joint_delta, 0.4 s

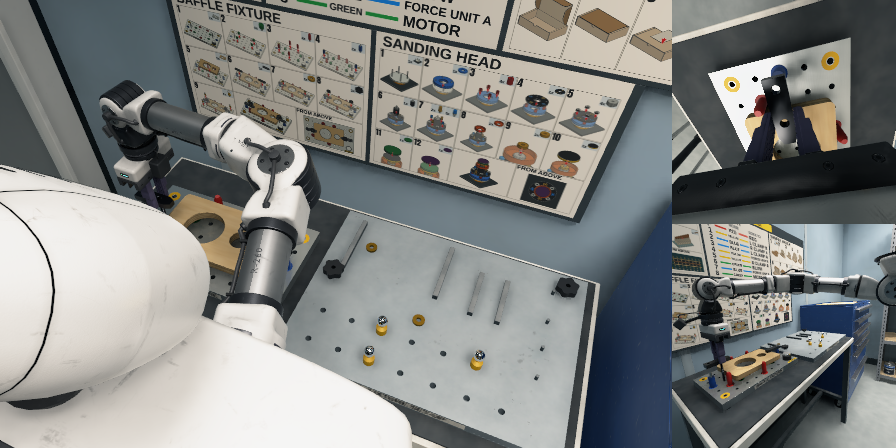R joints -8 100 -98 75 -78 85 -8, 672 433 112, 0 0 -100, 100 0 0, 24. Torso joints 557. Base. Camera 97 -208 887, 62 27 -74, 39 -92 0

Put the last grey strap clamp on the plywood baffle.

R500493495502494492501487
